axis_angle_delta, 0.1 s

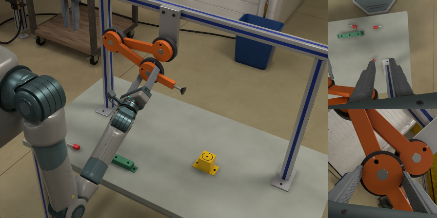R 621 -257 371, 97 16 20, 0 -77 64, 84. L 521 19 543, -1 0 -100, -1 100 0, 30. Camera -594 -971 1299, 70 37 -61, 49 -87 4

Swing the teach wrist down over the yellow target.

right position: 0.0 0.0 0.1; rotation: 1.00 0.00 0.00 8.5; gripper: 6.8
left position: -0.7 -1.4 -4.0; rotation: 0.20 0.37 0.91 4.9
